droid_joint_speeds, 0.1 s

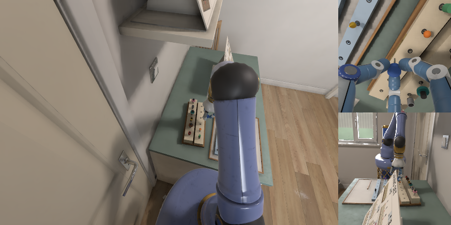R joints -31 38 -25 102 21 43 -100, 528 93 112, 3 -1 -100, -8 100 -2, 16, tips 0 -16 147, 14 7 146, -14 8 147. Torso joints 586. Base. Camera 11 172 781, 57 17 -80, 28 -96 0

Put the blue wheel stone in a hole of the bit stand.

[-0.18, 0.03, 0.09, 0.19, 0.03, -0.29, 0.13, 0.99, 0.000, 0.000, 0.000, 0.000, 0.000, 0.000, 0.000, 0.000, 0.000, 0.000, 0.000, 0.000, 0.00]
